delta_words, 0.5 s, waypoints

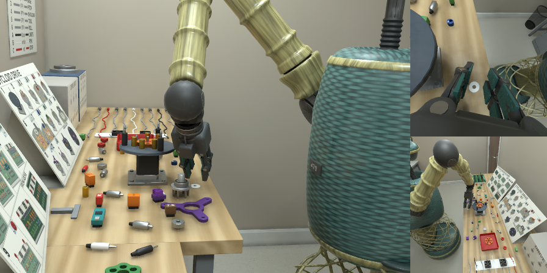R -3 328 1027, 15 82 55, 96 1 -27, 33. Camera 375, 1 23 97, 100 -5 0

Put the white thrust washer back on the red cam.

R left 1 down 20 near 1
